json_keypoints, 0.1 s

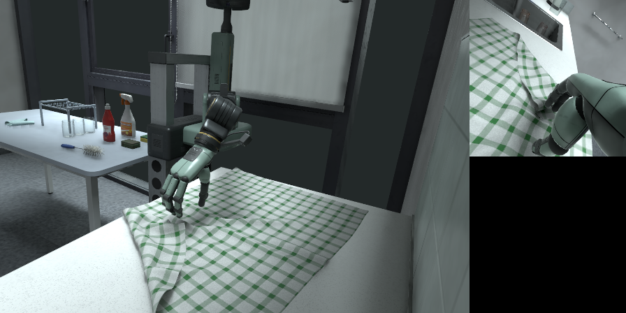R 478 -821 956, -1 -2 -100, -17 -98 2, 59, tips 15 10 124, 21 84 125, 4 84 125, -13 84 122. Camera 869 -1353 1292, -45 84 -30, 87 49 7
{"arm": {"points": [479.0, -818.5, 1075.8, 484.8, -782.5, 954.9, 471.3, -860.2, 956.8], "thumb": [14.5, 9.6, 124.4], "index": [21.2, 83.5, 125.2], "middle": [4.2, 83.5, 124.8], "ring": [-13.0, 83.7, 122.0]}}

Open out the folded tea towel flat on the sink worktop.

{"arm": {"points": [479.9, -824.0, 1075.8, 483.1, -790.2, 954.6, 474.7, -865.5, 957.1], "thumb": [14.5, 12.6, 124.4], "index": [21.2, 81.5, 125.2], "middle": [4.2, 82.5, 124.8], "ring": [-13.0, 82.7, 122.0]}}
